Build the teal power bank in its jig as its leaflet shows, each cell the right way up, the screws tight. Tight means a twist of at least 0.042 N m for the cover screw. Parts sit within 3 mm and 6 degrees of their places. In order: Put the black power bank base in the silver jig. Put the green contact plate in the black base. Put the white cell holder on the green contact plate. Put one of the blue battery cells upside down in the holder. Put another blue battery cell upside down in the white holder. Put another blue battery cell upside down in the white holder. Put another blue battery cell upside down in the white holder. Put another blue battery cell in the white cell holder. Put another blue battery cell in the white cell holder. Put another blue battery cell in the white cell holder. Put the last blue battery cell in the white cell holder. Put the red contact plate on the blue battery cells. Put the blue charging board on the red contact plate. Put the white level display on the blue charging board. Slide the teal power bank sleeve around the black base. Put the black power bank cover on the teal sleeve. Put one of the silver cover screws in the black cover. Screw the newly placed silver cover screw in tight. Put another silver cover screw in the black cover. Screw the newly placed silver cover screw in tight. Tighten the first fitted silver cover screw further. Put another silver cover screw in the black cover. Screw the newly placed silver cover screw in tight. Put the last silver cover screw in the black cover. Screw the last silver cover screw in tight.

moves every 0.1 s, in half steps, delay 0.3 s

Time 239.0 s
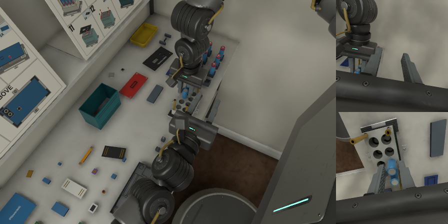C559 R519670369500600499411500546027e554565405 L530629337546500589589500454040e455630229

R502492499
R502484499
R500470500
R500458500
R503450503
R506450507e513456502
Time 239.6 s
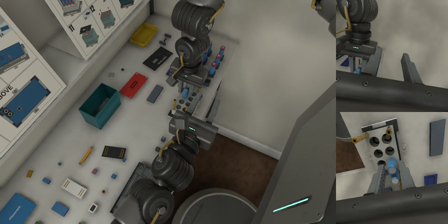C559 R519668369500600499411500546027e555564405 L530629337546500589589500454040e455630229

R515462516
R526476526500500500504
R536492538
R540498545
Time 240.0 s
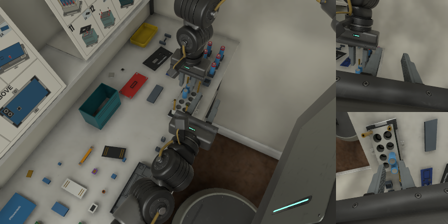C559 R520659369499600499411500546027e557557406 L530629337546500589589500454040e455630229

R542504546
R542502544
R542502544e564516519
R542502544
